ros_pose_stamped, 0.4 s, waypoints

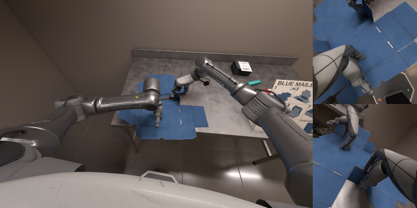R 658 -43 59, -15 12 -98, -13 98 14, 4, tips 17 35 120, 19 64 119, 7 47 76, -11 43 68. L 450 50 56, -60 -16 -78, -79 -6 61, 104, tips 9 10 133, 24 -108 136, 6 -112 135, -11 -114 131. Base. Camera 124 11 678, 57 10 -81, 17 -99 0
right_pose: {position: {x: 0.6578, y: -0.0433, z: 0.0587}, orientation: {x: 0.072, y: -0.993, z: -0.064, w: 0.073}}
right_gripper: {position: 0.0042}
right_thumb: {thumb_x: 0.0173, thumb_y: 0.0351, thumb_z: 0.1200}
right_index: {index_x: 0.0192, index_y: 0.0642, index_z: 0.1190}
right_middle: {middle_x: 0.0067, middle_y: 0.0467, middle_z: 0.0763}
right_ring: {ring_x: -0.0107, ring_y: 0.0432, ring_z: 0.0683}
left_pose: {position: {x: 0.4501, y: 0.0500, z: 0.0555}, orientation: {x: 0.707, y: -0.627, z: -0.180, w: 0.275}}
left_gripper: {position: 0.1037}
left_thumb: {thumb_x: 0.0088, thumb_y: 0.0098, thumb_z: 0.1331}
left_index: {index_x: 0.0244, index_y: -0.1084, index_z: 0.1361}
left_middle: {middle_x: 0.0061, middle_y: -0.1124, middle_z: 0.1354}
left_ring: {ring_x: -0.0113, ring_y: -0.1144, ring_z: 0.1314}
base: {forward: 0.0000, left: 0.0000, turn_left: 0.000}

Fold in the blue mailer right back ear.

right_pose: {position: {x: 0.6506, y: 0.0150, z: 0.0342}, orientation: {x: 0.071, y: -0.993, z: -0.066, w: 0.074}}
right_gripper: {position: 0.0168}
right_thumb: {thumb_x: 0.0158, thumb_y: 0.0260, thumb_z: 0.1225}
right_index: {index_x: 0.0174, index_y: 0.0720, index_z: 0.1240}
right_middle: {middle_x: 0.0067, middle_y: 0.0467, middle_z: 0.0786}
right_ring: {ring_x: -0.0107, ring_y: 0.0432, ring_z: 0.0717}
left_pose: {position: {x: 0.4484, y: 0.0510, z: 0.0466}, orientation: {x: 0.698, y: -0.626, z: -0.188, w: 0.292}}
left_thumb: {thumb_x: 0.0086, thumb_y: 0.0097, thumb_z: 0.1334}
left_index: {index_x: 0.0247, index_y: -0.1123, index_z: 0.1346}
left_middle: {middle_x: 0.0066, middle_y: -0.1332, middle_z: 0.1311}
left_ring: {ring_x: -0.0113, ring_y: -0.1237, ring_z: 0.1278}
